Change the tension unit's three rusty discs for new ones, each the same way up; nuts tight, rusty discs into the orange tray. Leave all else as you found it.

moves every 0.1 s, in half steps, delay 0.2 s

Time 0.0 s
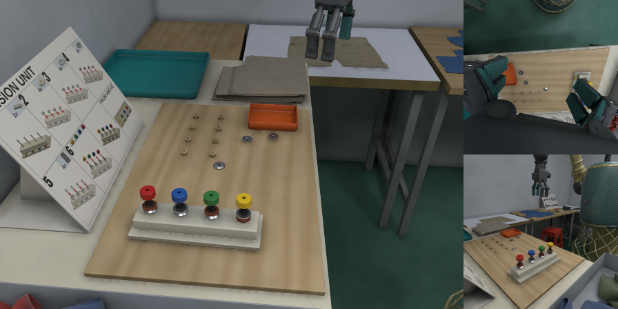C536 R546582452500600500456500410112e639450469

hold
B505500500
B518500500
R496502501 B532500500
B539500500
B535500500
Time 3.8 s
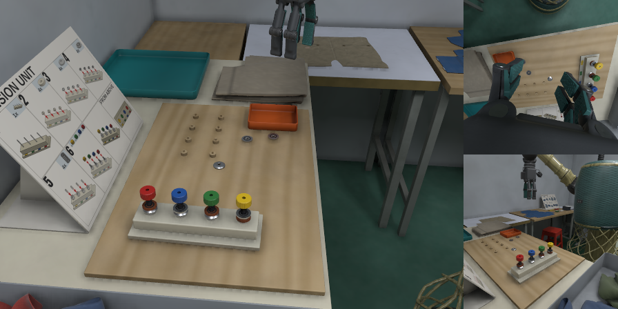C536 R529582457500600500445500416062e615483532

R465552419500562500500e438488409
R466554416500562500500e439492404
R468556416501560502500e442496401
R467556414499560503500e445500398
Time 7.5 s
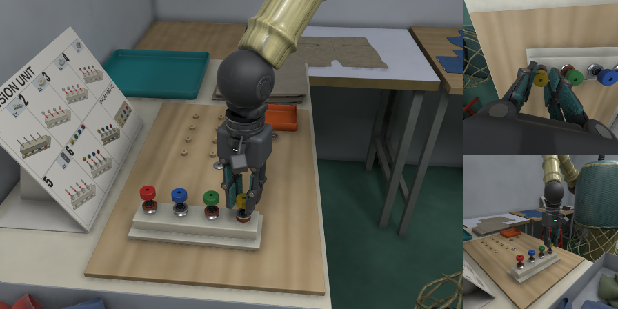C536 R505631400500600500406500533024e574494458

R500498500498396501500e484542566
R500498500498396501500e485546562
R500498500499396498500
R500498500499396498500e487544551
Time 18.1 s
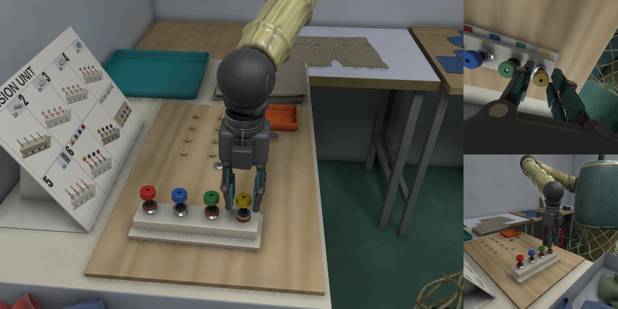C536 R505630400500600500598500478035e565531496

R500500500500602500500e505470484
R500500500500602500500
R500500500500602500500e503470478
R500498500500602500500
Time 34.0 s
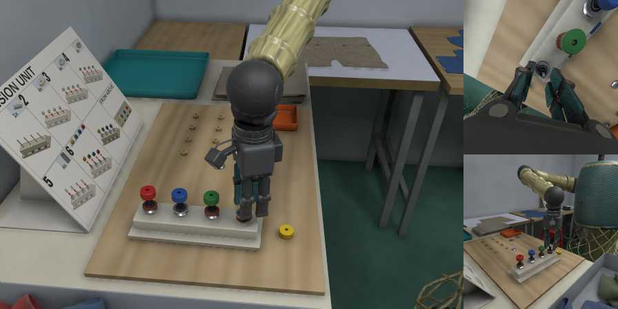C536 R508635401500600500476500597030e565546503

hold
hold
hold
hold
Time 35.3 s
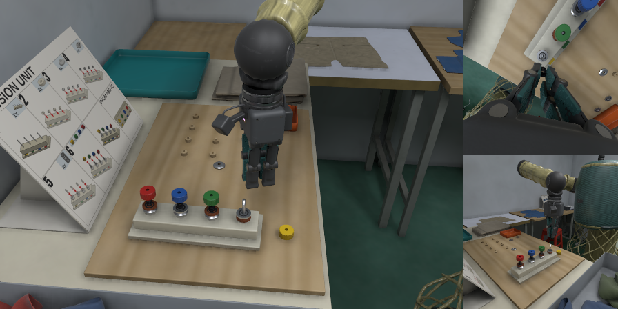C536 R512620403500600500476500597011e568538506

R560574535e516530543
R550574526e509534529
R540568519e506530519
R523556511e501526510
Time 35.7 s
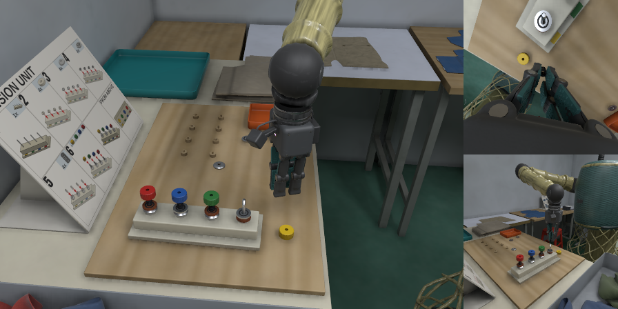C536 R526634411500600500476500597011e572541516

R510544505e496528499
R503532501
R499524498
R499512498
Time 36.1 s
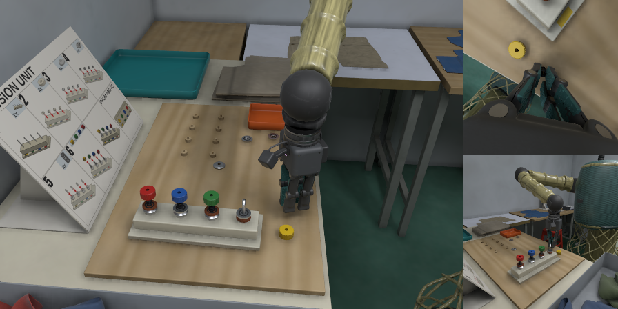C536 R530646414500600500476500597011e572548519

R500504500500500500513
hold
R500500500
hold
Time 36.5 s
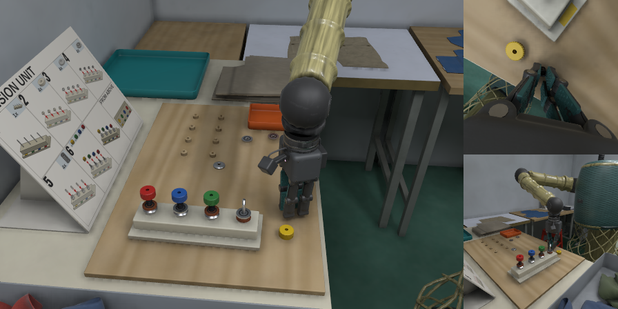C536 R530648414500600500476500597019e572549519

hold
hold
R500480500
R499460498500500500516e506478504
R491446492e504474501
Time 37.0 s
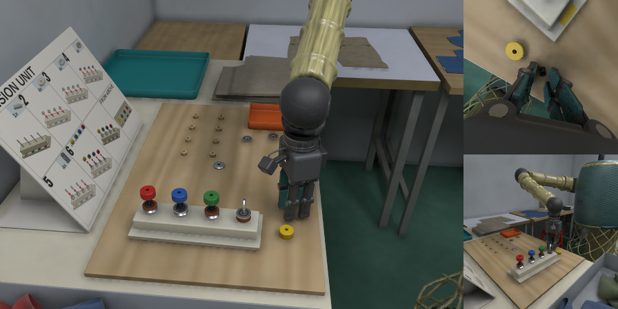C536 R530648414500600500476500597024e572549519

R479442488e499474490
R459432478e492468475
R441424469e486468463
R428432460e479476450
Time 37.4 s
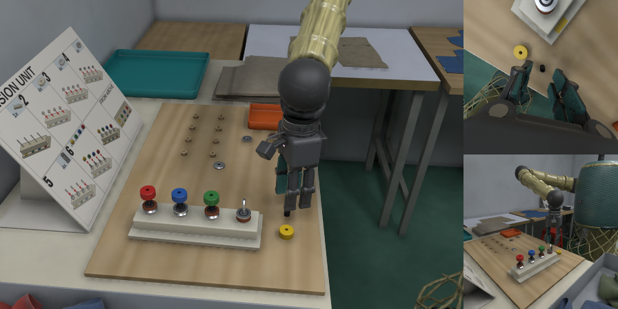C536 R528638412500600500476500597040e572544518

R423450458e475488443
R429478464e476502447
R440500471e479512454
R464516480e483520468
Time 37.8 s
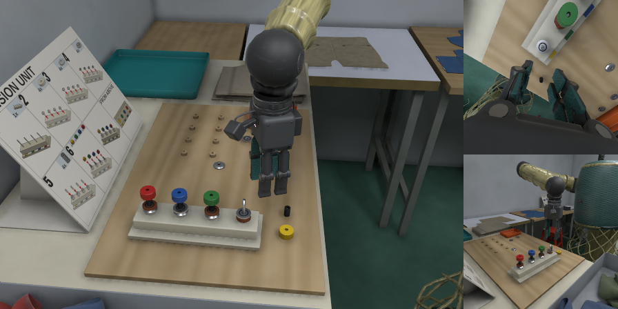C536 R513624405500600500476500597040e568539508

R484520490
R495514497
hold
R500502500
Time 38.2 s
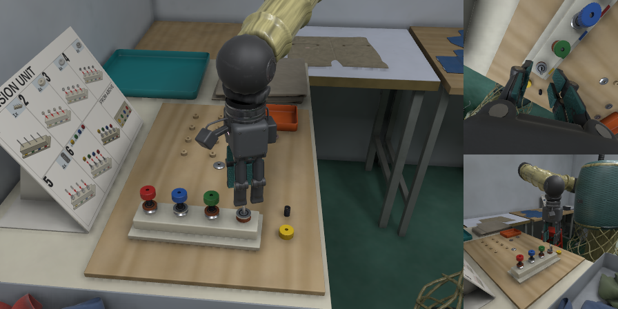C536 R505625400501600500476500597040e565542501

hold
hold
hold
R503516501
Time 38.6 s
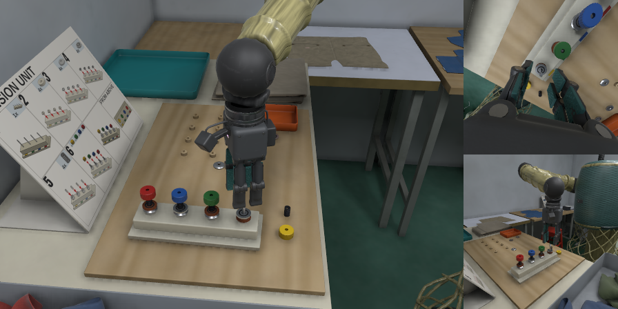C536 R504626400500600500476500597040e565542501

R503534501
R501546502
R501548502e496528499
R503540501e496528499
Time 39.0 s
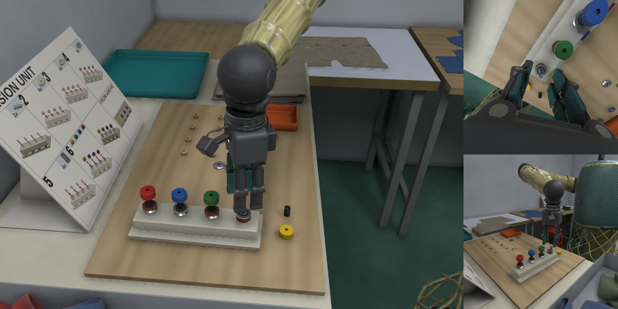C536 R505630400500600500476500597040e564544501

R502524499e497516499
R500510500
hold
hold
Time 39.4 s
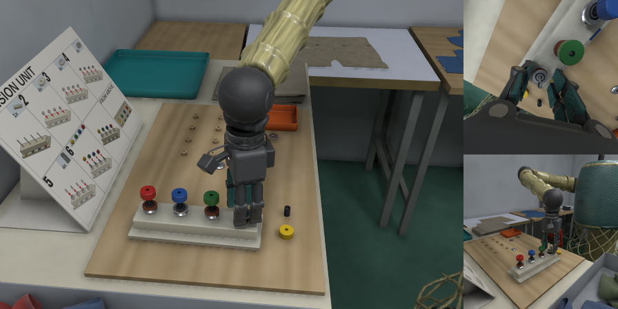C536 R505638401500600500476500597040e564548501

R500500500500500500478
hold
R501500497
hold
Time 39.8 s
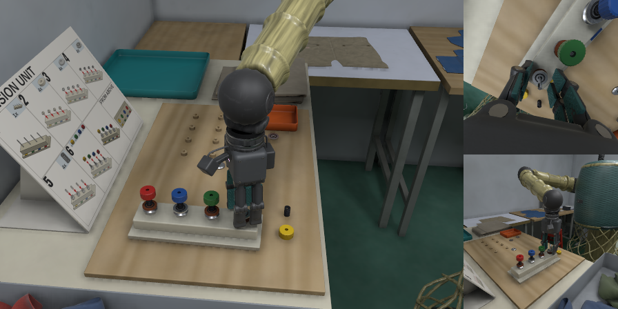C536 R505638401500600500476500597036e564549501

hold
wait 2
R500486500500500500504
R498472501
R500456500e503480503
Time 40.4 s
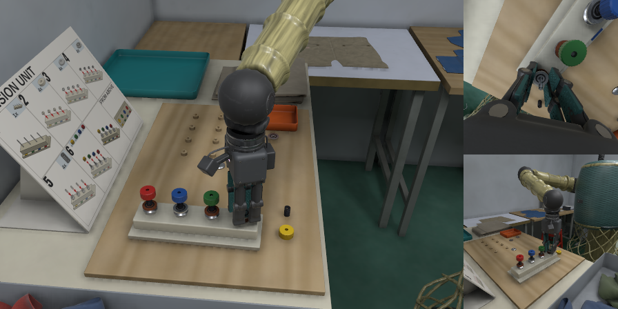C536 R505638401500600500476500597025e563549501

R502446499e506474506
R501446502e506474504
R502454499
R512460492
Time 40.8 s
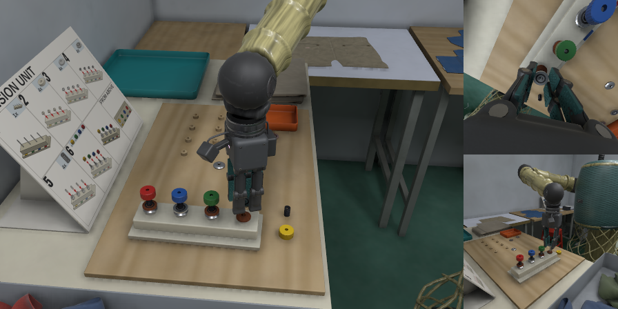C536 R505630401500600500476500597025e564544501

R529468480
R550494460e498488488
R564524445e491508478
R557558448e485528473
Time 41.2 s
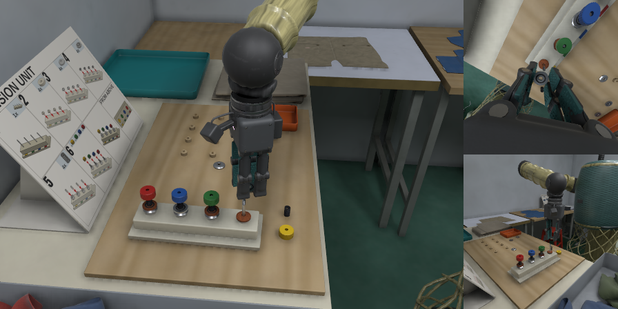C536 R508621399500600500476500597025e565538501

R543578458e485536473
R532584470e487540479
R529578478e488544483
R517562488e492534490
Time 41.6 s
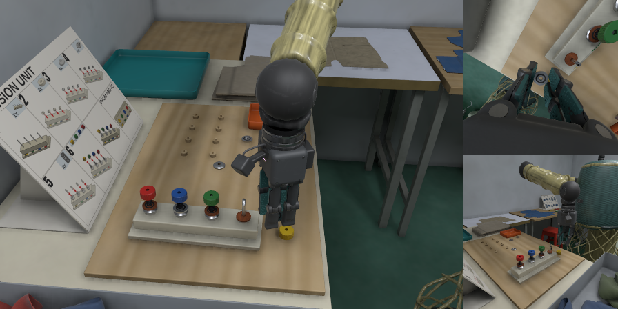C536 R519632388500600500476500597025e563543496

R507550496e495526491
R502536499e497520497
R500524500e497516499
R500512500
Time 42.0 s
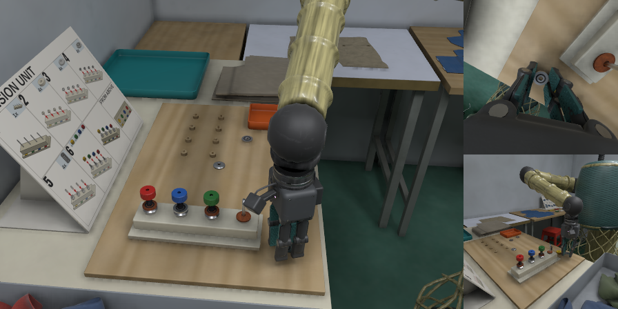C536 R523646385500600500476500597025e561550493

R502504499500500500514
R500498500500500500512
R500498500
hold
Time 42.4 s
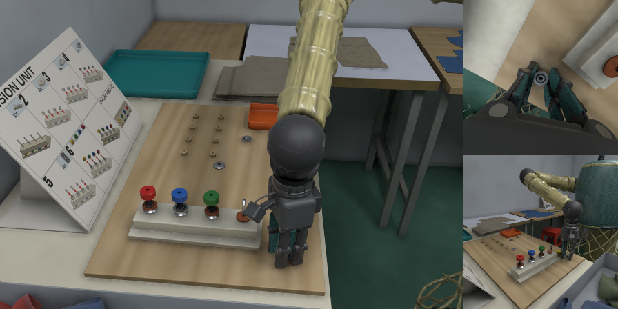C536 R523649385500600500476500597025e561552493

hold
hold
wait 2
R500492500
R500484500
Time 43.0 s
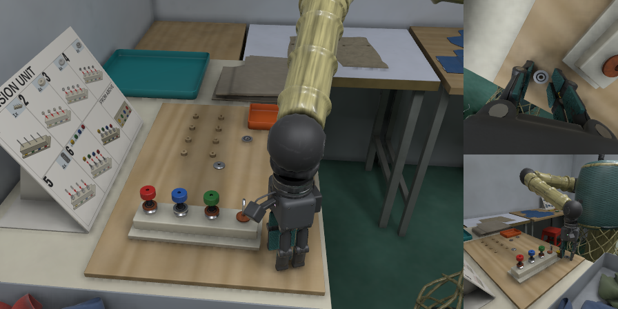C536 R523649385500600500476500597037e561552493

R499474498
R499468498500500500503e503482503
R495454504e505480509
R491442511e509470514
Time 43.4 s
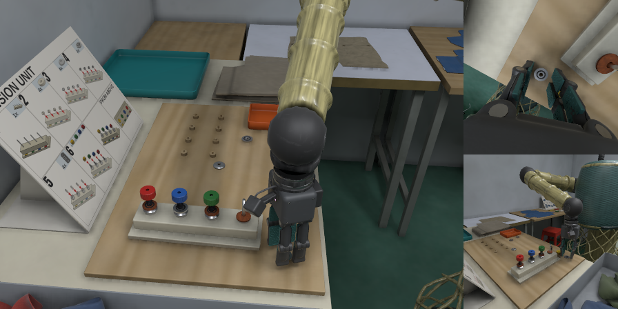C536 R523645385500600500476500597037e561550493

R478422524e513458521
R465412535e515458527
R449424544e513470525
R440452547e512482523
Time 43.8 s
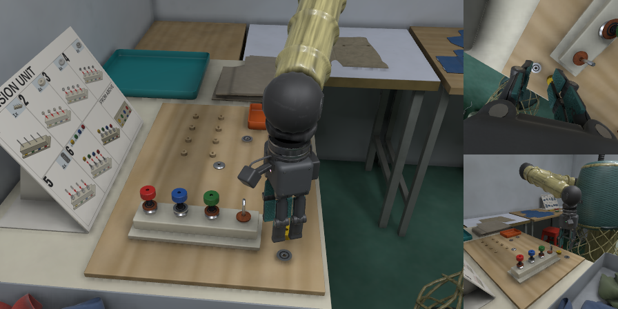C536 R520631389500600500476500597040e563543496

R442484547e505504515
R452508539
R470520525
R487522511
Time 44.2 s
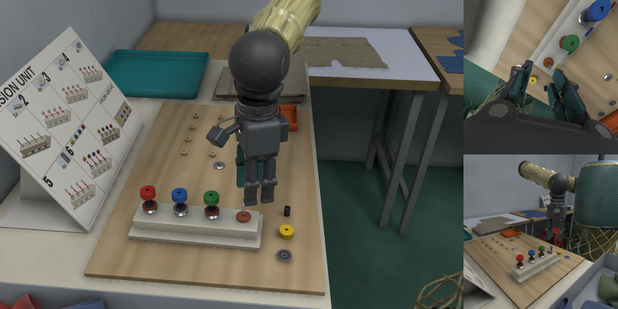C536 R508623398501600500476500597040e565539501

R496514501
hold
hold
hold
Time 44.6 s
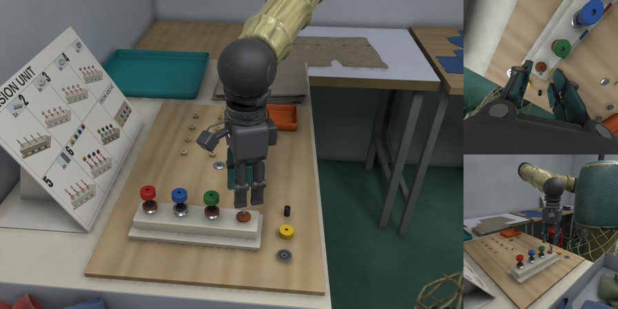C536 R505626401500600500476500597040e565542502

R497510499
R497524499
R497538499e495526497
R499546498e496530499
R499546498e494528496
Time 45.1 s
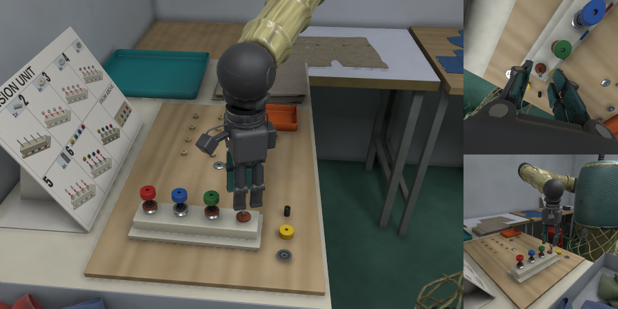C536 R505629401500600500476500597040e565543501

R499536498e497518499
R502524499e497516499
R502516499e497510497
R500508500
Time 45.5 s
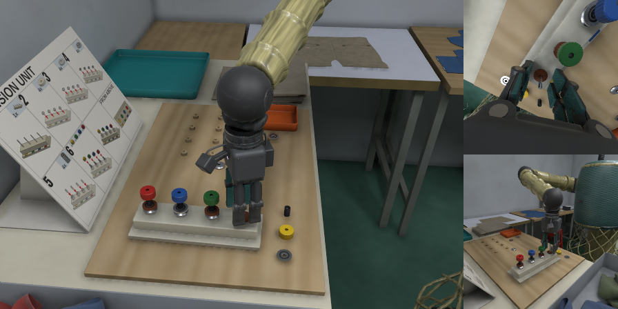C536 R504638400500600500476500597040e563548500

hold
hold
R500500500500500500479
hold
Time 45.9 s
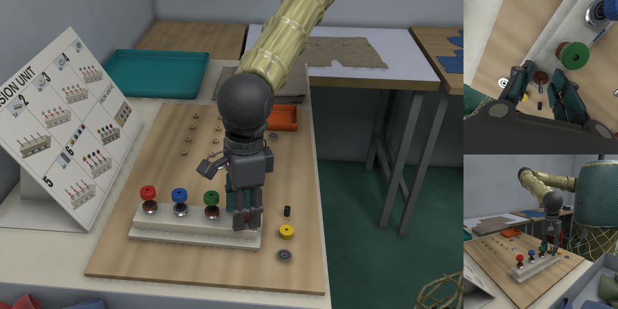C536 R504640400500600500476500597040e563550500

hold
hold
hold
hold
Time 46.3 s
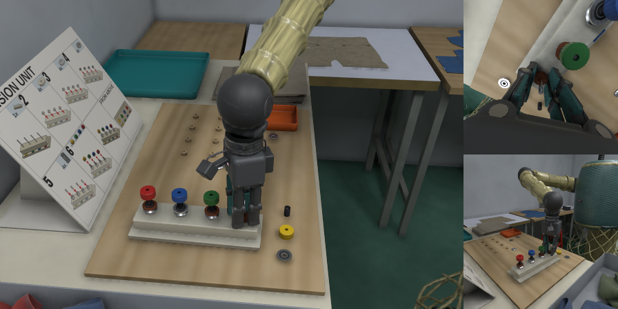C536 R504640400500600500476500597025e563550500

hold
R500486500
R500468500
R503450501e506474506
R504440501e506474506
R502440499e505472503
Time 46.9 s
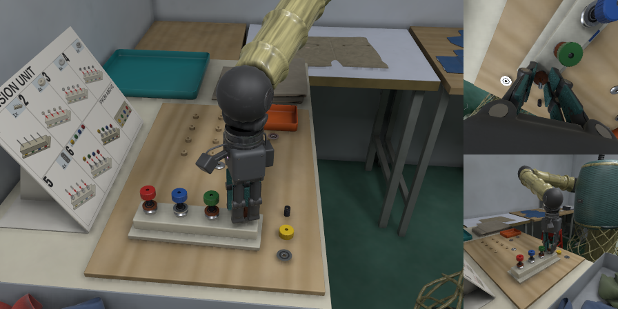C536 R504636400500600500476500597025e563547500

R501446502e504472501
R501458516500502500500
R504470539500506500500
R508490569500508500500e528488558
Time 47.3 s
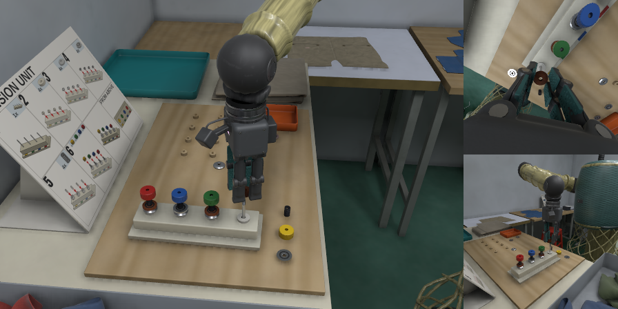C536 R505624401500600500476500597025e565542501

R514508592500508500500e536500577
R514518607499510498500e540508584
R515522609501510497500e544508582
R517522608502510499500e547508579
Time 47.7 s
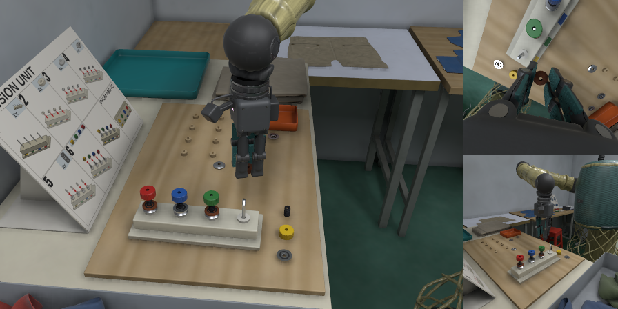C536 R507623417499600500482500598025e570539513

R516520606502510499500e551506578
R517518608500508500500e552506574
R516518606500508500500e555504572
R517520608500510500500e556508568
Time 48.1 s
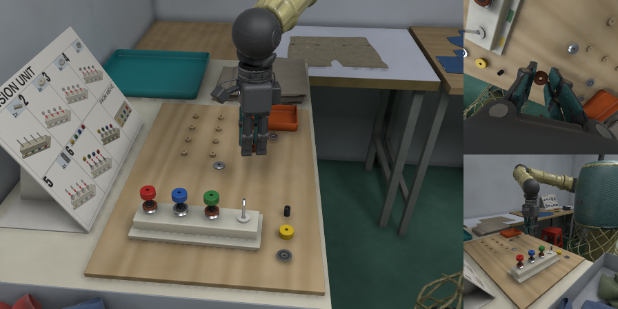C536 R510627440500600500490500599025e581540531

R515518611501510497500e557512565
R516518606501510497500e558510561
R515520604502510499500e556510555
R515518604500510500500e557510553
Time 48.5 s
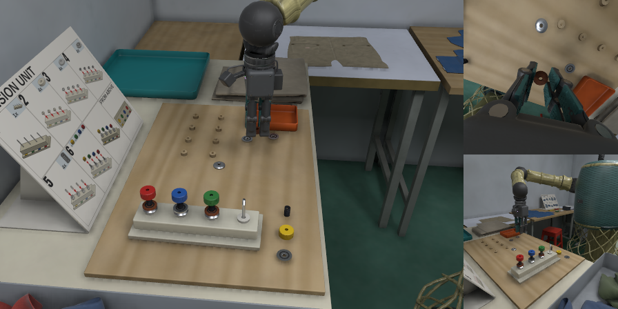C536 R514631464500600500496500600025e593542546

R515516604500508500500e559510550
R515516603500508500500e560508548
R515516596502510499500e553508539
R512518582502510499500e544510532
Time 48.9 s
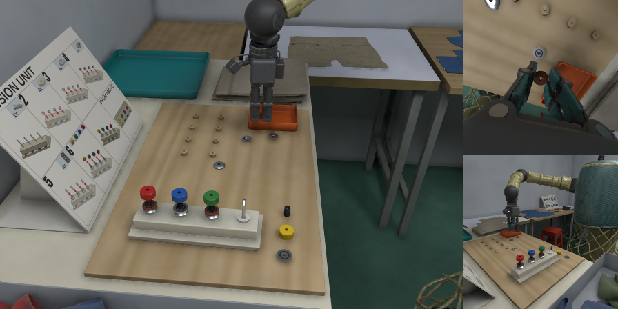C536 R517635487500600499503501600025e606545558

R510520562e533508523
R506518538500502500500e522508516
R504516520e511510509
hold
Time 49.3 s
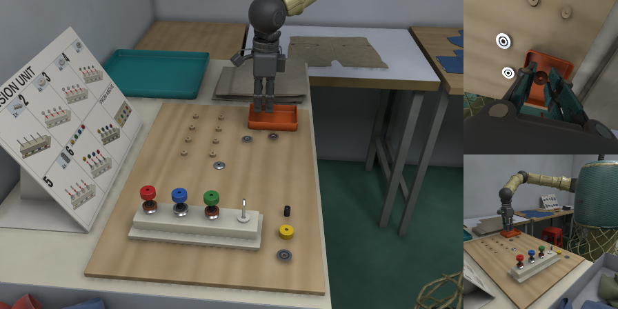C536 R519639503500600500509500600025e616547565

R500504500
hold
hold
R497510497
R492520496
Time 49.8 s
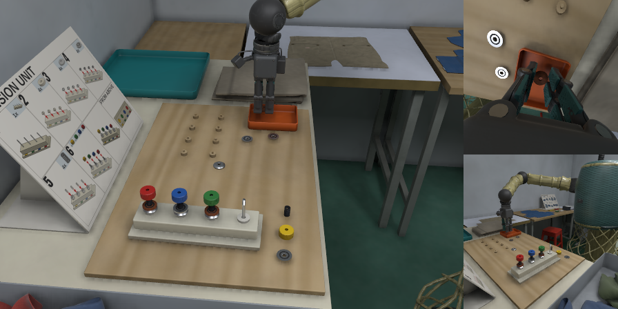C536 R520641505500600500509500600025e617548566

R494528496
R497528497501502502500
R499522498
R500514500e501512502
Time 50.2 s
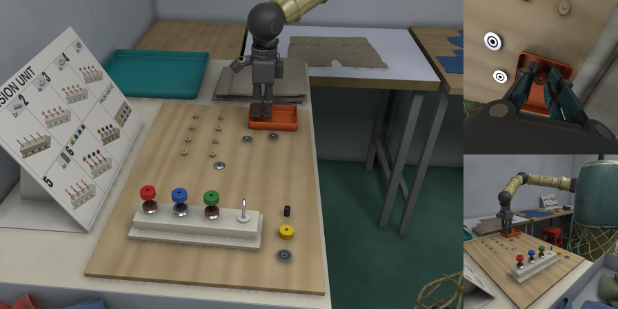C536 R519645504501600500509500600025e615550565

hold
R500502500500500500514
R500500500500500500509
hold
